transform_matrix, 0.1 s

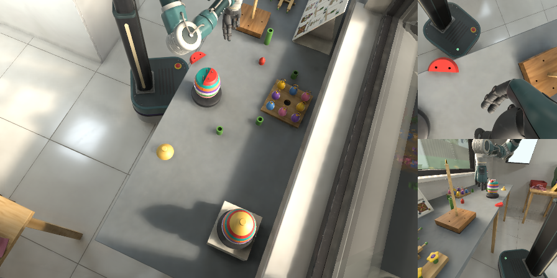R 352 -258 954, 0 -67 -75, 1 75 -67, 32, tips 15 23 124, 23 71 125, 6 71 125, -10 41 66, -22 39 60. Base. Camera 125 -1168 2061, 8 37 -93, 99 -11 4
matrix: -1.000 0.013 -0.005 0.352 0.013 0.745 -0.667 -0.258 -0.005 -0.667 -0.745 0.954; gripper: 0.032; thumb: 0.015 0.023 0.124; index: 0.023 0.071 0.125; middle: 0.006 0.071 0.125; ring: -0.010 0.041 0.066; little: -0.022 0.039 0.060
base: 0.000 0.000 0.000

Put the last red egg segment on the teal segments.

matrix: -0.991 -0.092 0.101 0.341 -0.136 0.709 -0.692 -0.249 -0.008 -0.699 -0.715 0.945; index: 0.023 0.070 0.125; ring: -0.010 0.041 0.065
